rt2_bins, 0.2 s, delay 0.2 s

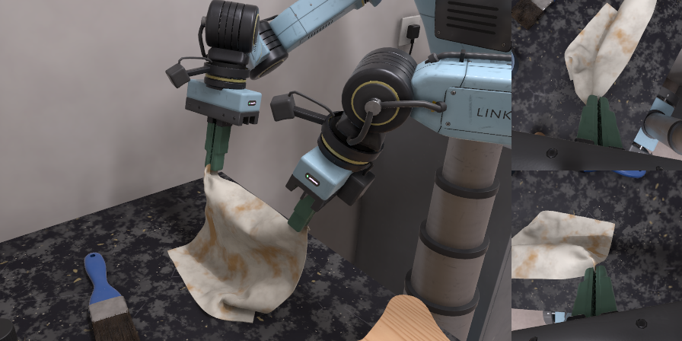R 509 -145 1039, 23 6 -97, 26 -96 0, 2. L 505 58 1039, 12 -40 -91, -95 -31 1, 2. Camera 855 443 1379, -52 -72 -46, -81 59 0

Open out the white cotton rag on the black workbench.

0 108 128 107 127 132 128 255 109 128 107 131 129 128 255
